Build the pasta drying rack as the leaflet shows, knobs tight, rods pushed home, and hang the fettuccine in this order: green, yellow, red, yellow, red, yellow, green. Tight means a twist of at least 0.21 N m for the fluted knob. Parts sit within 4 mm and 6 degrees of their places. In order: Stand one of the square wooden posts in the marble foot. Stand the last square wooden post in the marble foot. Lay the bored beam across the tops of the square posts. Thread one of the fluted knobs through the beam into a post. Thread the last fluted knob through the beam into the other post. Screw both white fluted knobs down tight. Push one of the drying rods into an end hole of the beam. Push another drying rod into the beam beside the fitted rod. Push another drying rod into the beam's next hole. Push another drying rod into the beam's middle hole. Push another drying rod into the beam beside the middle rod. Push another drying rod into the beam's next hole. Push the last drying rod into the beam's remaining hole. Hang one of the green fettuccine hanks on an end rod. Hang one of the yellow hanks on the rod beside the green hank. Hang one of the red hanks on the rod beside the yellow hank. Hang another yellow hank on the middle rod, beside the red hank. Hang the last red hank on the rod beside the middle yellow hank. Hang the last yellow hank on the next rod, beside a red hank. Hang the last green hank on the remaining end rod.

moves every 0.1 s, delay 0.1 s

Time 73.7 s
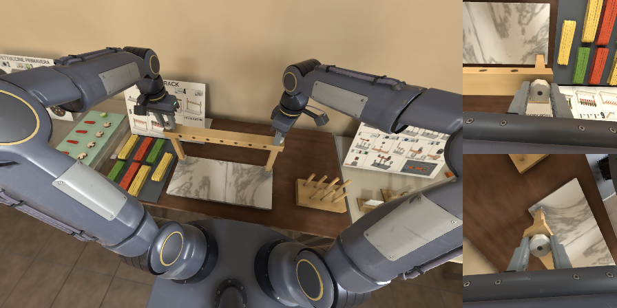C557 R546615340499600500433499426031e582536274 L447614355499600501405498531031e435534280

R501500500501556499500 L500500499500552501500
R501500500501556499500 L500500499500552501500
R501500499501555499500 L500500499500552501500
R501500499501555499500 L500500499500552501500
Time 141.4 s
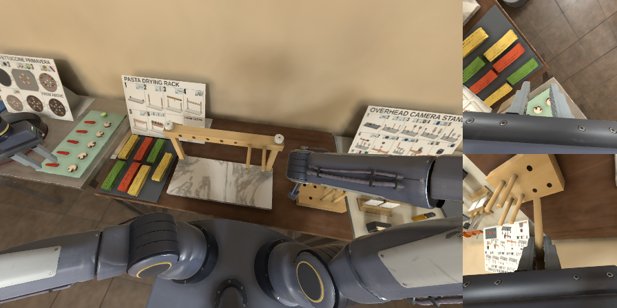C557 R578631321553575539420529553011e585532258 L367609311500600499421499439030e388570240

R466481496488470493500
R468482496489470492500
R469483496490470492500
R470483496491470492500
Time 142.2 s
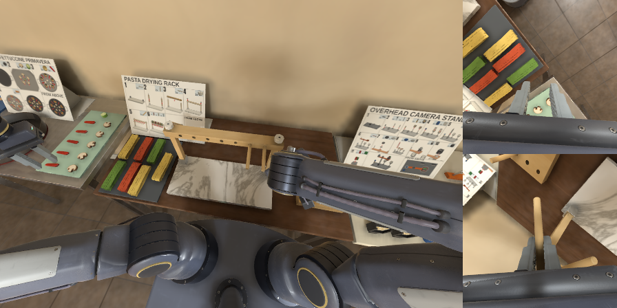C557 R549616318530578555425555464011e586532246 L367609311500600499421499439030e388570240

R471483496496469488500
R471484496497470488500
R470483496498470487500
R470482496499470486500
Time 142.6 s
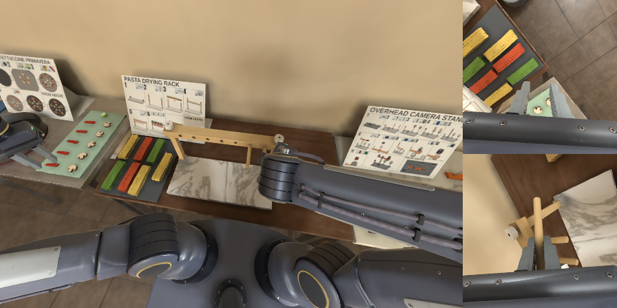C557 R536608316517576562461563433011e587532243 L367609311500600499421499439030e388571240

R470482497500470486500
R469483497501471486500
R468486496501471485500
R465488495503471484500
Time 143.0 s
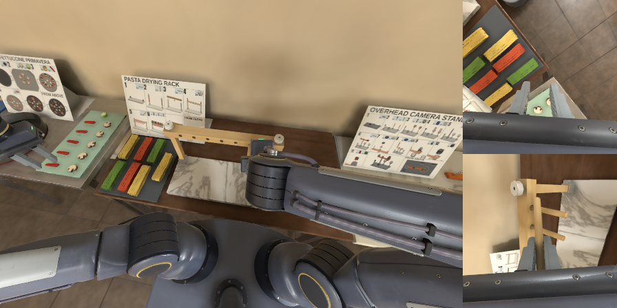C557 R521601315505574567507567426011e586532244 L367609311500600499421499439030e388570240

R464493495504472485500
R466505495505472485500
R471518496505473485500
R483532498506474485500
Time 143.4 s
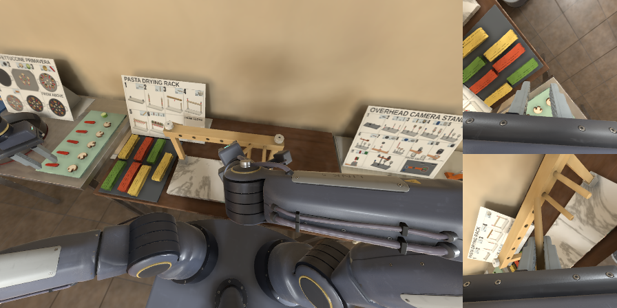C557 R506601313492570571552564443011e582530251 L367609311500600499421499439030e389570240

R493541502508475485500
R500546509508476485500
R502542516507479487500
R503528518505485491500
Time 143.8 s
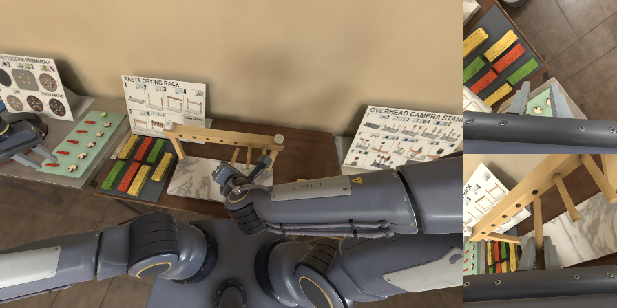C557 R503619316481565574581553475011e575530262 L367609311500600499421499439030e389570240

R504511515503492495500
R504503509
R502500503
R501499500501500500500
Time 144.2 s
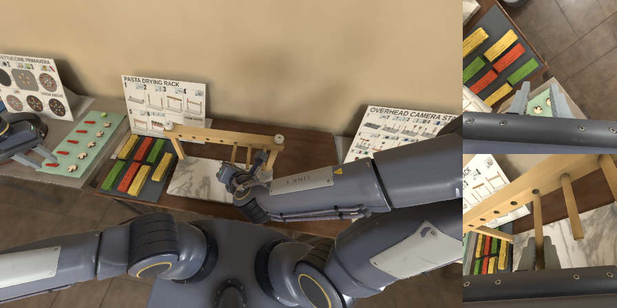C557 R504624321477563574587548486011e572532269 L367609311500600499421499439030e389570240

hold
R501500499500500500500
hold
R501499500
R502499504
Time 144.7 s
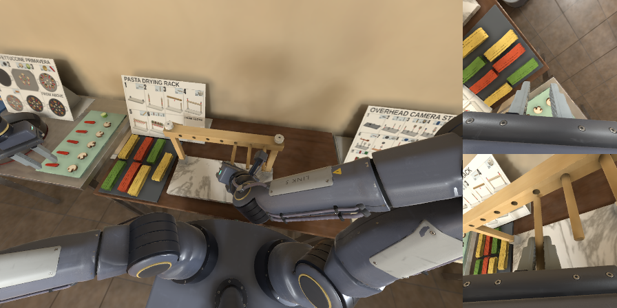C557 R504624321477563574587547487011e572532269 L367609311500600499421499439030e389570240

R503499508499500500500
R503500510
R503500509
R502500507
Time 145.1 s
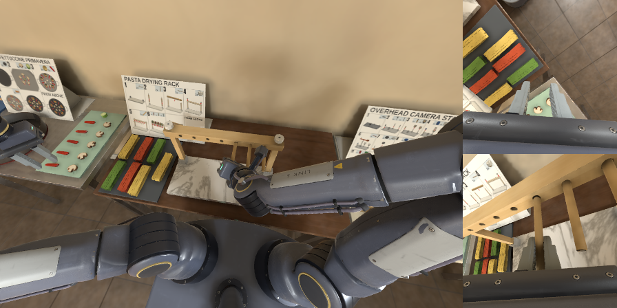C557 R504624324477564574587547486011e573532269 L367609311500600499421499439030e389570240

R502499506
R502500505
hold
hold
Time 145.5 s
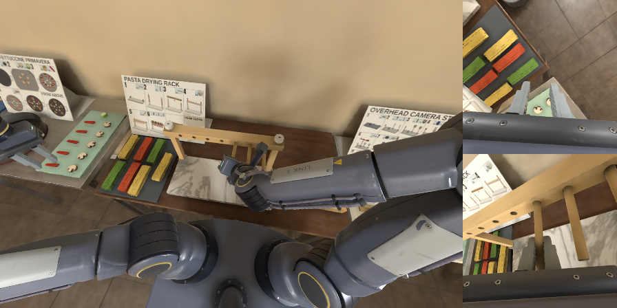C557 R505624327477564574587547486011e573532270 L367609311500600499421499439030e389570240

R502500506
R503500512
R504500513
R503499510
